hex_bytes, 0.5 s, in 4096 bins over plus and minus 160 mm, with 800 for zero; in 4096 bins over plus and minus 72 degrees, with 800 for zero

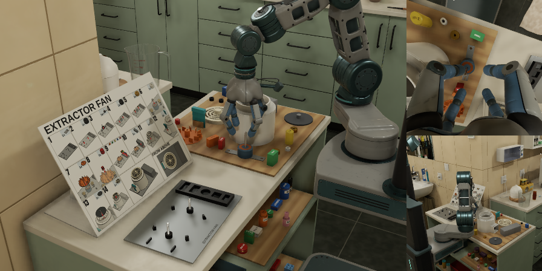R 109 678 1311, 0 100 -1, -86 0 -51, 57, tips 0 -38 157, 38 0 158, 0 38 157, -38 0 157. Base. Camera 797, -1 47 88, 100 1 0

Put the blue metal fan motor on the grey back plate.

78073A8158047F77EBA45800800800800800800800800800800800800800800800
